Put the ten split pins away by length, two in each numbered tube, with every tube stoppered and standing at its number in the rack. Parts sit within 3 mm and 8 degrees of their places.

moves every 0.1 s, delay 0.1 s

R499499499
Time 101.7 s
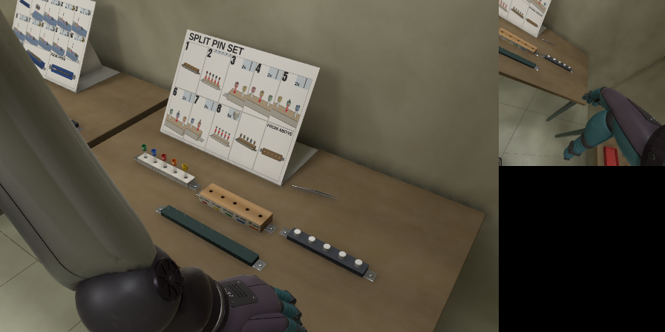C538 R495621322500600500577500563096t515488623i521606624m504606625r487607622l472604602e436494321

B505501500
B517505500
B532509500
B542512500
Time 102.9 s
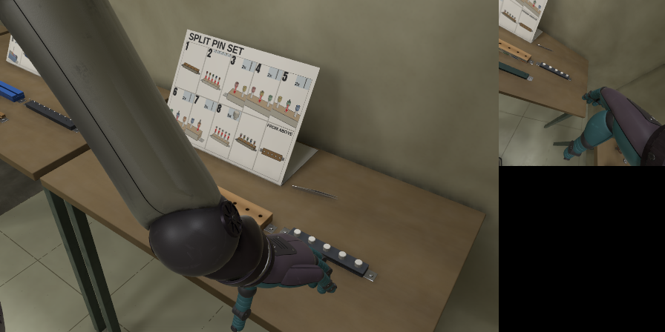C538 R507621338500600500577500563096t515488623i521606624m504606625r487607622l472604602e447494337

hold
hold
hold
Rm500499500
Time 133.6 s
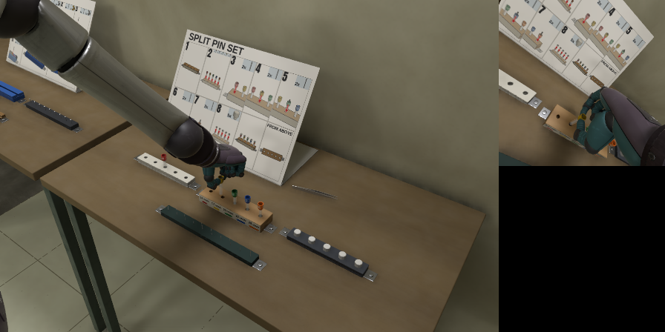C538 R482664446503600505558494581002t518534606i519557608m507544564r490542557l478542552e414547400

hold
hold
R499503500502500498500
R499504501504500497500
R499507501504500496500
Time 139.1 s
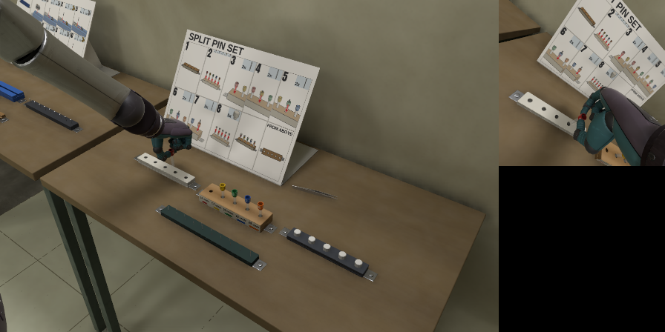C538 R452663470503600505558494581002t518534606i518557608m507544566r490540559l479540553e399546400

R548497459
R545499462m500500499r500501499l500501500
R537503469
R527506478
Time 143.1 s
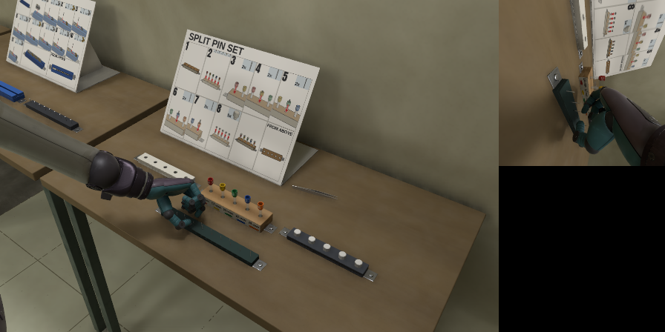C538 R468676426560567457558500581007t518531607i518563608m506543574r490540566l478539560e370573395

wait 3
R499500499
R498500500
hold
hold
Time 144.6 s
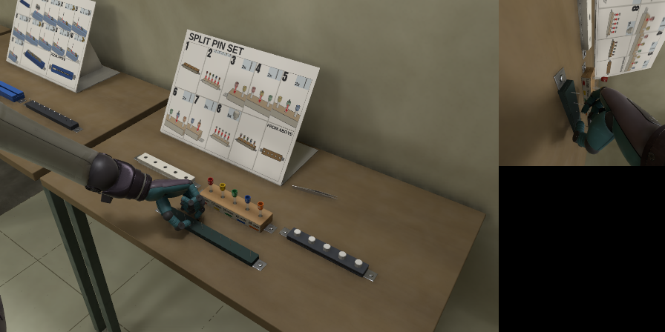C538 R468676426562565456558500581007t518531607i518563608m506543574r490540566l478539560e371574395

hold
Rt500505500i500495500
hold
Ri501495500
Ri501495500
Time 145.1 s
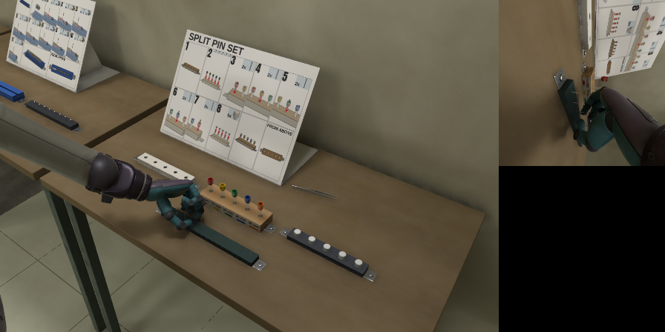C538 R468676426562565456558500581001t518535607i518559608m506543574r490540566l478539560e371574395

Ri501495500
Rt500498500i501495500
Rt500499499i500498499
Rt500503498i500496498m500500497r500500498l501500498
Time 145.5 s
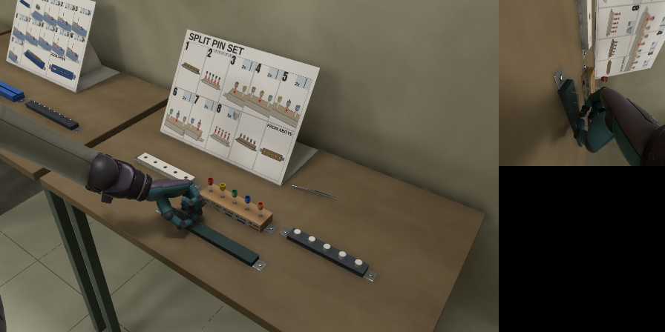C538 R468676426562565456558500581000t518535607i520553608m506543574r490540566l478539560e371574395

Rt500505500i500498500m500500499r500500501l501500500
Rm500500501r500500501
Rt500504501m500500502r500500501l500500501
Rt500504500
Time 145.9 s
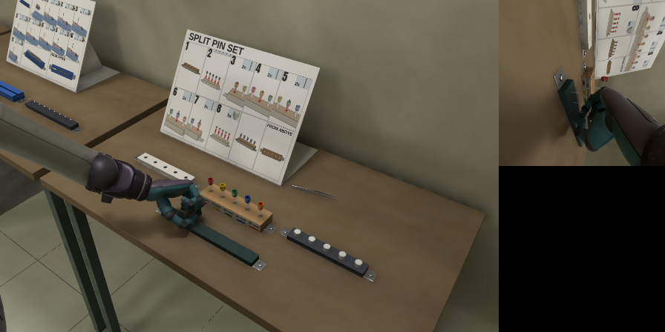C538 R468676426562565456558500581000t518539606i519551608m506543574r490540566l479539560e371574395

R499499499500500499500t500501499i500497498m500500499r500500499l500500499
Rt501503497i501495497m500500497r500500497l500500497
R500498500
R500496499500500499500i501495497m500500497r500500497l501500497
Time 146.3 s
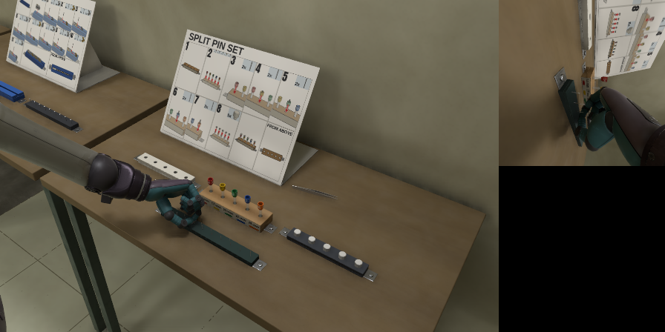C538 R468676426562565456558500581000t518540606i520551608m506543572r490540564l479539557e370575395

R500495499m500500497r500500497
R500494499t500504498m500500497r500500497l501501498
R500491499m500500497r500500497l500500498
R500485500m500500497l500500498
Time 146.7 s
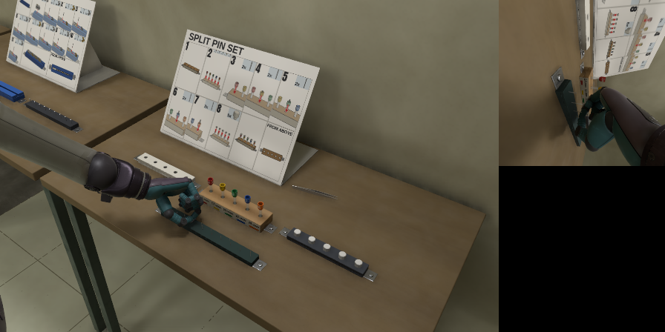C538 R468675426563564456558500581000t518540606i519551608m507543569r490540561l479540555e370574395

R501474503m500500497r500501498l500501498
R504462509
R508461521m500501498
R513471535r499501499l500501499
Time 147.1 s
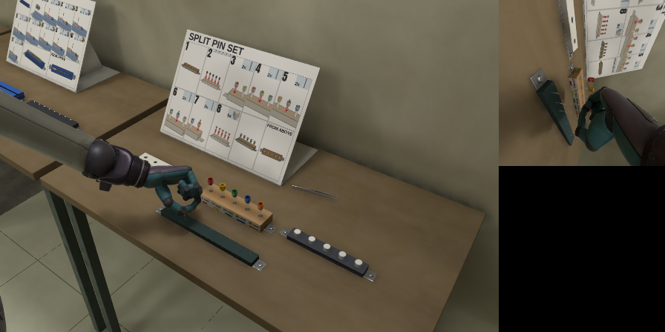C538 R469664429563564456558500581000t518540606i519551608m507544565r491541558l479541553e372564396

R516484547e540487512
R518493553r499501499e545501513
R517499547e540508510
R512504534e532513508
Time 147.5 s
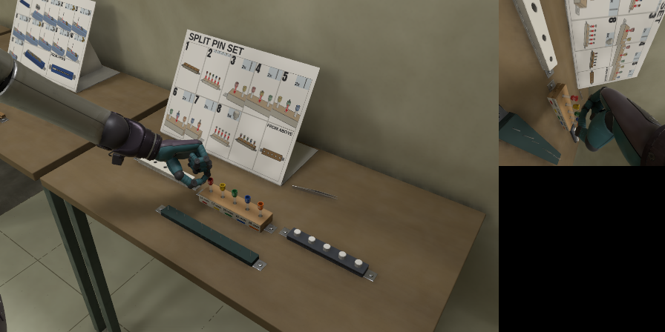C538 R473661444562564455558500581000t518540606i519551608m507545564r490542558l478541552e382560399

R507506519e519512504
R503504509e509509502
Re504504501
hold
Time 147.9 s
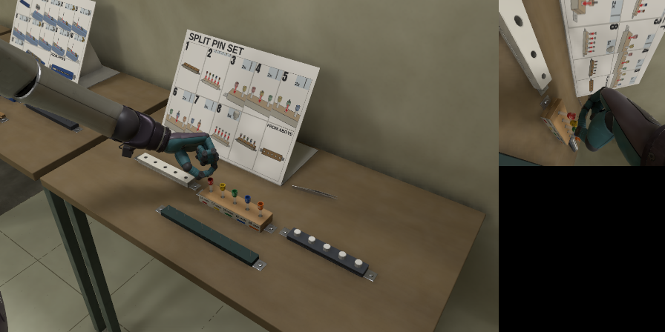C538 R476662451562564455558500581000t518540606i519551608m507545564r490542557l478542552e390564401

hold
hold
hold
hold
R500497498497500496500
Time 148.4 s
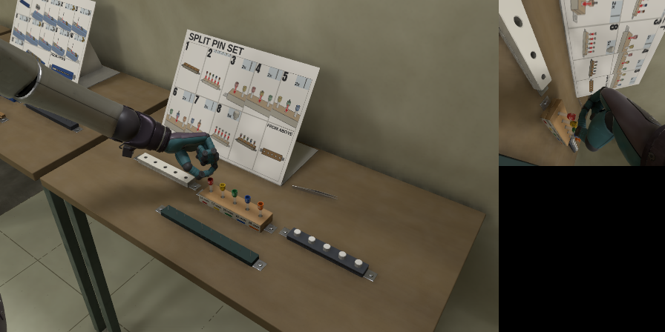C538 R476663451563564456558500581000t518540606i519551608m507545564r490542557l478542552e391564401

R500496498493500491500
R499497498490500488500i501496497
R499499499490500486500e496527499
R499502498490500486500
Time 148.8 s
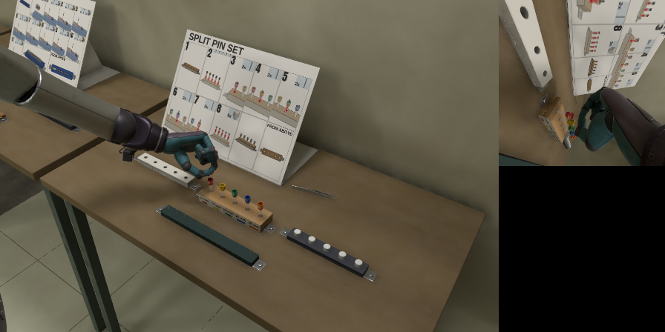C538 R476661451568555451558500581000t518540606i520551608m507545564r490542557l478542552e390567401

R499504498491500487500
R500504498493500490500
R500504498
R500503498
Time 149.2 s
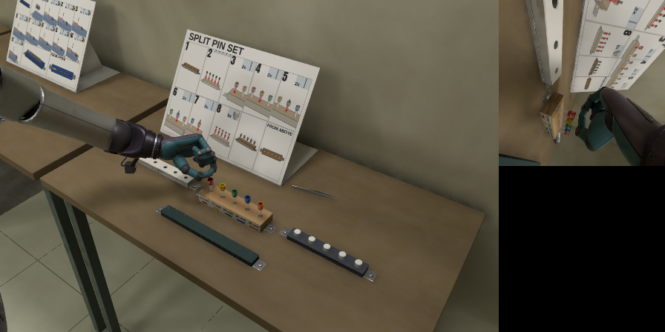C538 R476662451575540447558500581000t517540606i520550607m507545564r490542557l478542552e390576401

R500503499t500502499i500497499
Rt500501500i500499500
Rt500499500i500501500
Rt500497500i500504500
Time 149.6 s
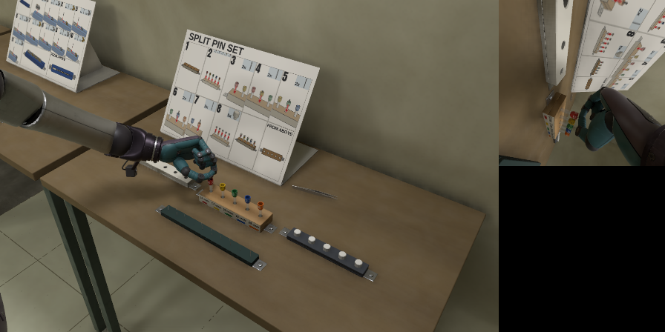C538 R476663451575538446558500581000t517540606i520549607m507545564r490542557l478542552e390578401

Rt500494500i500506500
Rt500490500i498513500m500499504r500499504l500499502
Rt500493501m500499507l501497503
Rt500497500m500499507l501498504
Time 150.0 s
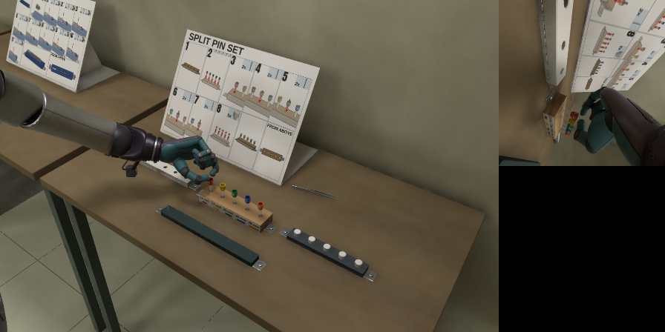C538 R476663451575538446558500581004t517532606i519560607m507544567r490541559l478541553e390578401

Ri499501501m500500505r500500502l501498503
Rm500500503r500500502l500500502
Rr500500502l500500502
Rr500500502
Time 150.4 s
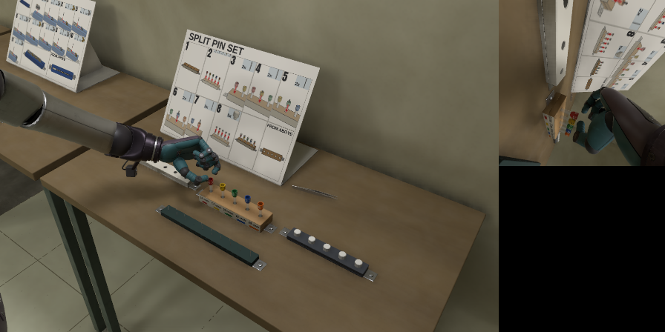C538 R476663451575539446558500581007t517531606i518563608m507543573r490541563l479539557e390578401

Rr500500502l500500502
Rr500500502
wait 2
R500499498e509495502
Re516490503
Re523487504
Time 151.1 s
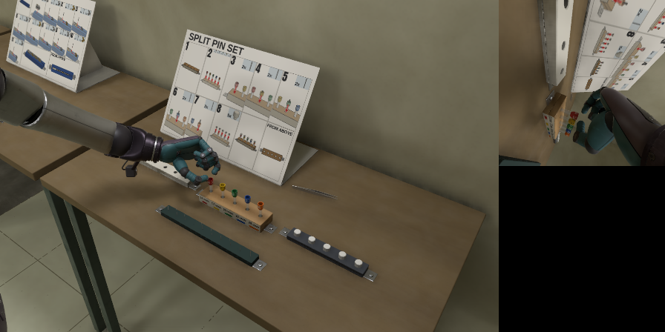C538 R476663451575538446558500581007t517531606i518563608m507543574r490541566l478539559e391578401

Re525487503
R500498498e526488503
R503493491502500502500e518478502
R507487481503500504500
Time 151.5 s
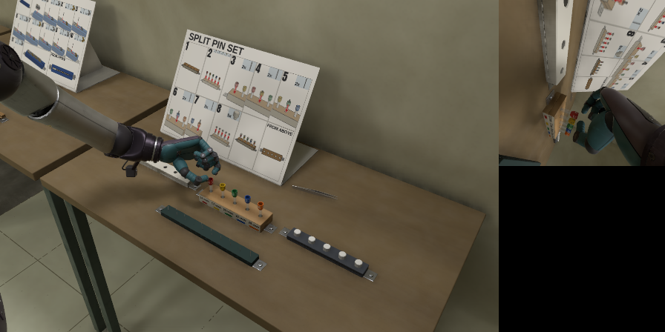C538 R476663450575539446558500581007t517531606i518563608m507543574r490541566l478539559e398573402

R513487466504500505500
R518492452504500506500
R522497443504500506500e494473498
R524498439505500507500e491477497
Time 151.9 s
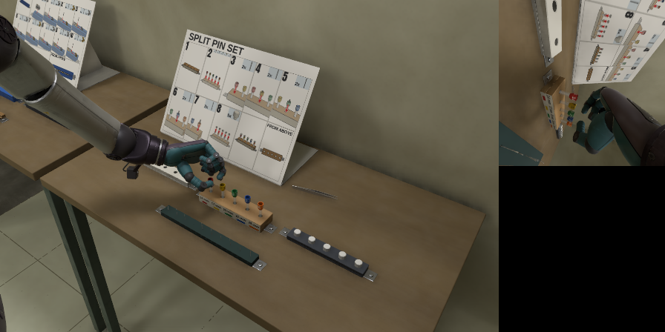C538 R481660440573545448558500582007t517531606i518563608m507543574r490541566l478539559e400562402

R524498438505501507500e489483497
R524497438505501506500e491489498
R522502440504501506500e490499499
R520509444504500506500e493512501
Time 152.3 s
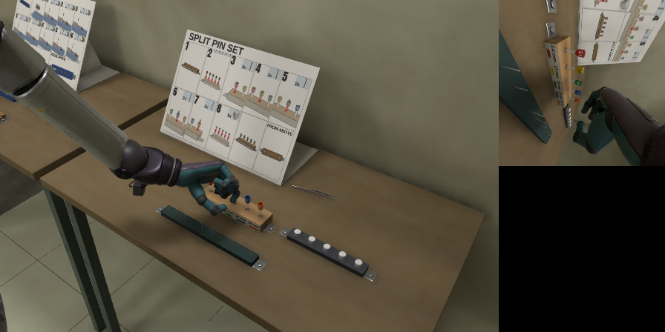C538 R490661418569554451558500581007t517531606i518563608m507543574r490541566l478539559e396556401

R515524458504500506500e496524502
R510537475505500506500e506533503
R505540488505500506500e511532504
R502533495505500506500e511523502
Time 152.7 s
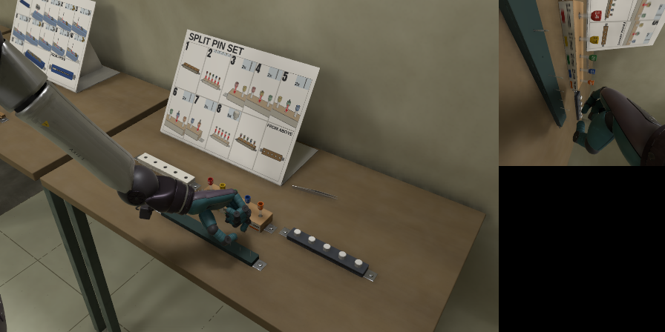C538 R494669407565560454558500582007t517531606i518563608m507543574r490541566l478539559e395562402

R500520498e508512501
Re503507500
R500502499501500501500
R500500499
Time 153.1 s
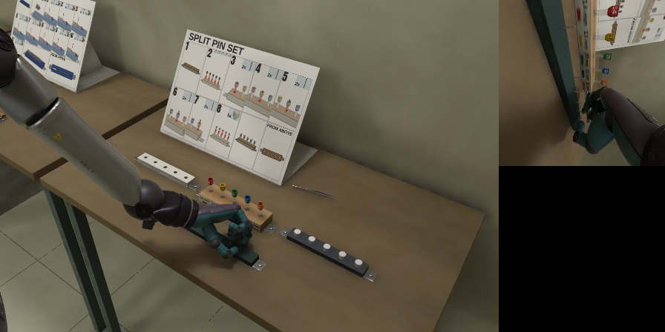C538 R494676407562564456558500581007t517531606i518563608m507543574r490541566l478539559e398568402

hold
hold
R500499499
hold
R500498500
R499498501
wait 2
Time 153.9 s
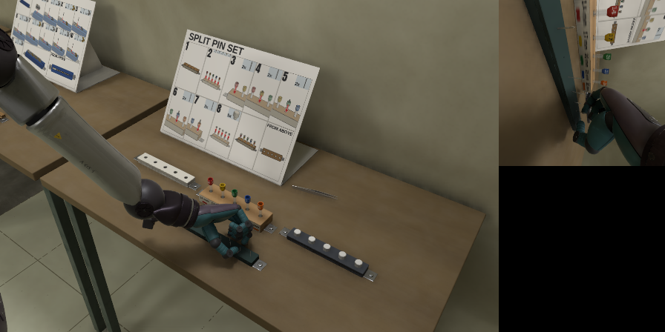C538 R494676407562565456558500581007t517531606i518563608m507543574r490541566l478539559e398568402

hold
hold
Rt501505500i501495500
hold
Rt500504500i501495500
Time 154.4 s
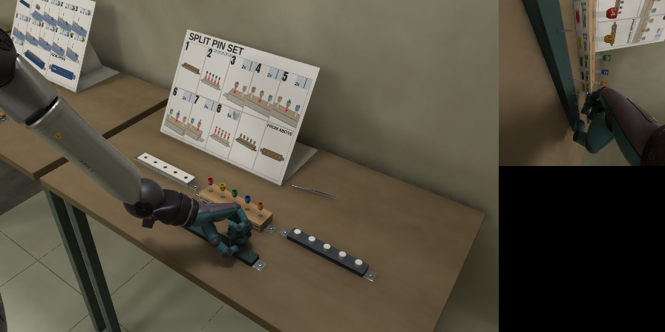C538 R494676408562565456558500581001t518535606i518559608m507543574r490541566l478539559e398568402

Ri500495500
Ri500495500
Rt500498500i501495499
Rt500499500i500498499
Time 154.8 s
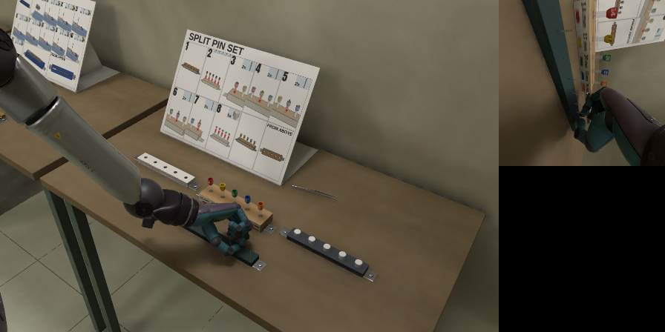C538 R494676408562565456558500581000t517536606i519554608m507543574r490541566l478539559e398568402

Rt501503499i501496498m500500498r500500498l501501498
Rt500505500i500498500m500500501r500500501l501500500
hold
Rt500504501
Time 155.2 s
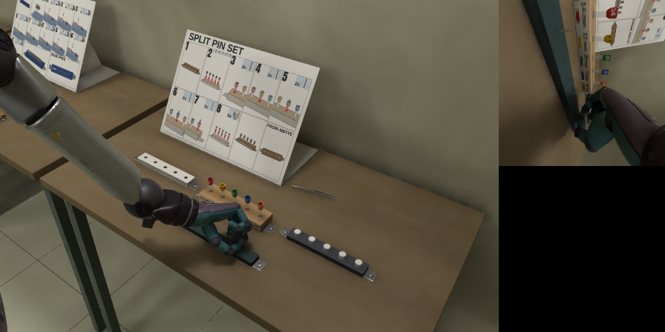C538 R494676408562565456558500581000t518539606i519551608m507543574r490541566l479539559e398568402

Rt500504500
Rt500501499i500498499m499501500r500500499
R499498498t500503497i501495497m500500497r500500497l500501498
R499497498t501504497l501500497
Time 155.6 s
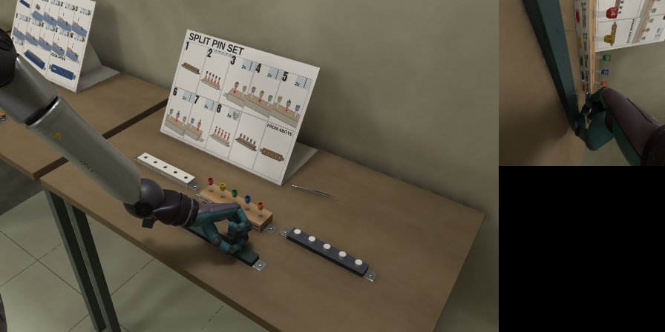C538 R494676408562565456558500581000t517540607i519552608m506543574r490541566l479539559e398568402

R499496498500500499500m500500497r500500497l501500497
R499495499m500500497r500500497l500500498
R499494499m500500497r500500497l500500498
R499490499m500500497r500500497l500500498
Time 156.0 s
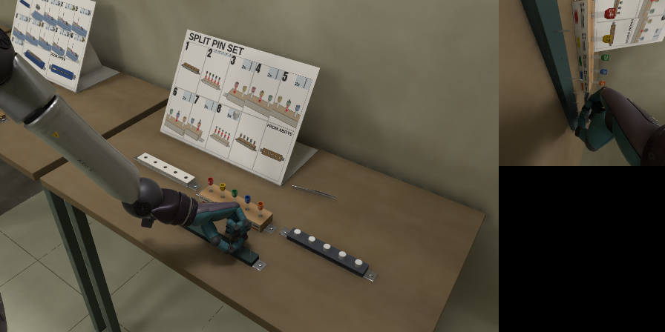C538 R494675408563564456558499581000t518540606i519551608m507543569r490540561l479539555e397567402

R499482501m500500497r500500497l501501498
R497471507m500500497r500501498
R493461518r500501498l500501499
R488461531m500501498l500501499
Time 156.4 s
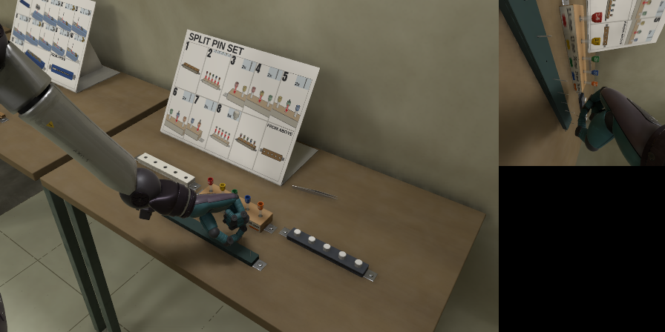C538 R493669409563564456558499581000t518540606i519551608m507543566r490541559l479540553e396563402

R481473547r500501499
R476487558r500501499
R474497564e518492500
R473500565e519500501
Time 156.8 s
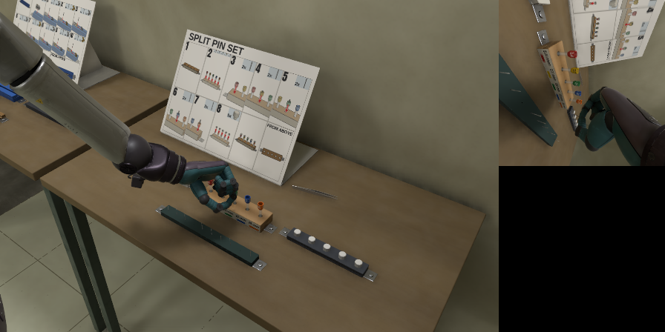C538 R486660428563564456558499581000t518540606i519551608m507544565r490542558l479541552e398551401

R473500564e515508502
R475500556e514513503
R481503543e511516503
R488505527e509516503
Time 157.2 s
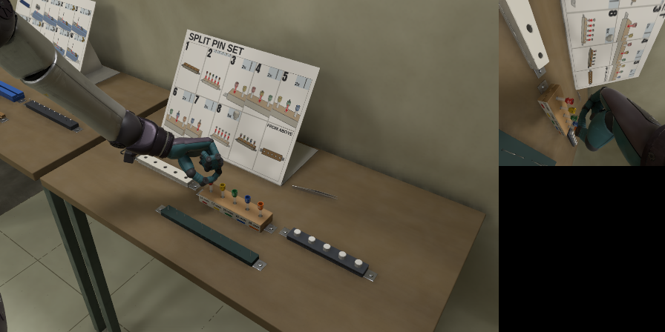C538 R478661446563564456558500581000t518540606i519551608m507544565r490542558l479541552e402553401

R494504514e503512502
hold
R500500500
hold
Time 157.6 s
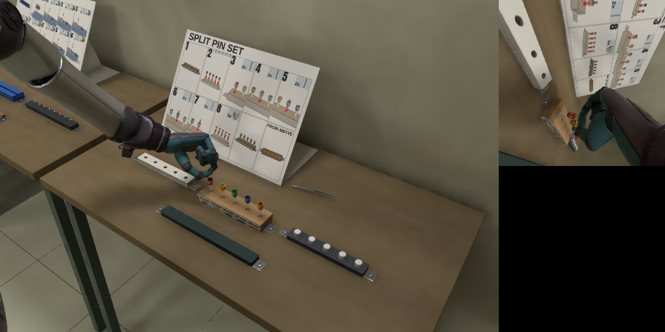C538 R476662451563564455558500581000t518540606i519551608m507544565r490542558l479541552e404556402

hold
R500498498497500496500
R500497498493500491500
R499497499490500488500
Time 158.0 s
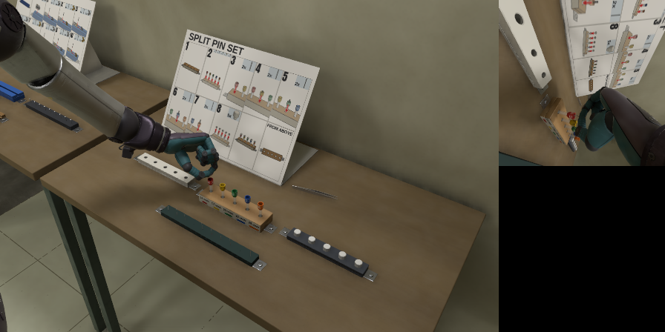C538 R476662451564562455558500581000t518540606i519551608m507544565r490542558l479541552e404557402

R499499499490500486500
R499502499490500486500
R500505498491500487500
R500505498493500491500
